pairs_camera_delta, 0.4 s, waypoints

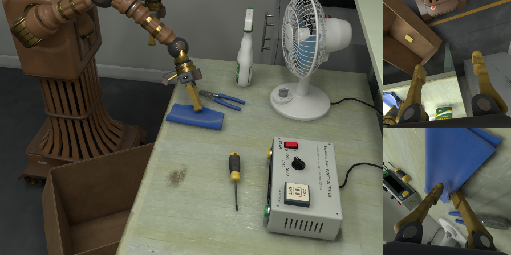R 23 -73 1411, 33 94 9, 17 -15 97, 18. L -146 -370 1651, 0 75 66, 17 -65 74, 100. Camera 1655, 0 -75 -66

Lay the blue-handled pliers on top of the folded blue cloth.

R: position x=+6 y=-45 z=-3 rotation rx=+4.4 ry=+4.2 rz=-1.1 grip=+9 | L: rotation rx=+0.0 ry=+0.0 rz=+0.0
